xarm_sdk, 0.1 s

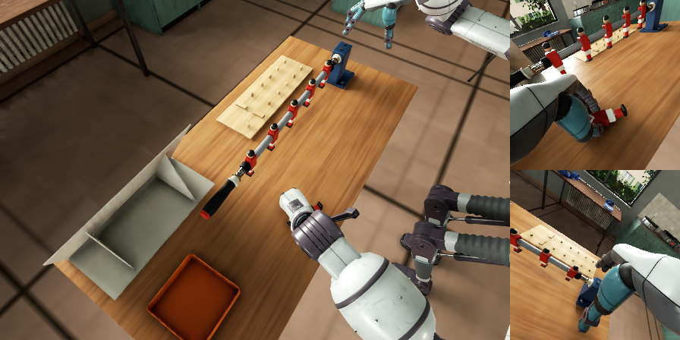R 689 -75 1064, 0 0 -100, 100 0 0, 119, tips 21 -14 152, 30 130 154, 6 130 155. L 585 483 826, -10 -24 -97, -92 39 -1, 24, tips 21 -33 153, 31 -77 155, 6 -78 154. Camera 502 851 1619, 30 -45 -84, -82 -57 1
right.set_servo_cartesian([689.5, -75.4, 1063.6, -180.0, 0.0, 90.0])
right.set_gripper_position(850)
right.move_thumb(21.3, -13.5, 151.9)
right.move_index(30.0, 129.5, 153.6)
right.move_middle(5.7, 130.2, 154.5)
left.set_servo_cartesian([585.4, 483.1, 825.5, -179.7, -15.0, -113.2])
left.set_gripper_position(172)
left.move_thumb(20.7, -33.0, 152.7)
left.move_index(30.8, -76.7, 154.9)
left.move_middle(5.9, -78.4, 153.9)

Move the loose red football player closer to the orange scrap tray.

left.set_servo_cartesian([585.4, 483.1, 840.5, -179.7, -15.0, -113.2])
left.set_gripper_position(65)
left.move_thumb(23.9, -59.7, 144.6)
left.move_index(29.7, -57.5, 148.1)
left.move_middle(6.1, -70.5, 150.7)
